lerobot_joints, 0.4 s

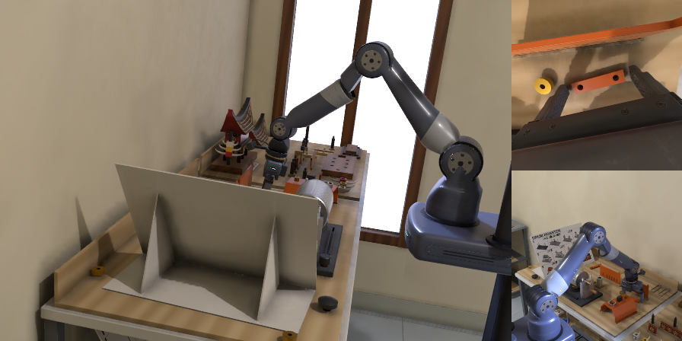R joints 8 54 75 4 41 -21, 612 -68 30, 17 3 -99, 16 -99 0, 102. Torso joints 473. Base. Camera 321 1685 634, 18 -94 -28, -97 -21 9
{"j1.pos": 8.2, "j2.pos": 54.0, "j3.pos": 75.2, "j4.pos": 4.3, "j5.pos": 41.5, "j6.pos": -20.6, "grip.pos": 93, "t1.pos": 472.8, "forward.pos": 0.0, "left.pos": 0.0, "turn_left.pos": 0.0}

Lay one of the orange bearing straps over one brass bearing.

{"j1.pos": 8.4, "j2.pos": 53.8, "j3.pos": 75.5, "j4.pos": 5.0, "j5.pos": 41.1, "j6.pos": -21.2, "grip.pos": 67, "t1.pos": 472.8, "forward.pos": 0.0, "left.pos": 0.2, "turn_left.pos": 0.0}
